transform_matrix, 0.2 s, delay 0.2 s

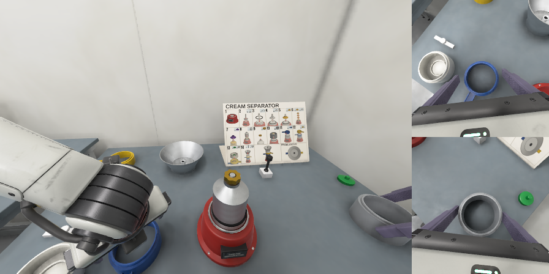R 383 -532 825, 35 29 -89, 64 -77 0, 128. L 357 164 850, 35 30 -89, 64 -77 0, 128. Base. Camera 161 -5 1208, 89 -5 -46, -5 -100 0
right matrix: 0.683 0.641 0.350 0.383 0.572 -0.767 0.290 -0.532 0.455 0.002 -0.891 0.825; gripper: 0.128
left matrix: 0.681 0.643 0.352 0.357 0.570 -0.766 0.297 0.164 0.460 -0.002 -0.888 0.850; gripper: 0.128
base: 0.000 0.000 0.000

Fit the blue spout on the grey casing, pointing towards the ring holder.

right matrix: 0.677 0.648 0.349 0.383 0.578 -0.762 0.293 -0.532 0.455 0.004 -0.890 0.825; gripper: 0.110
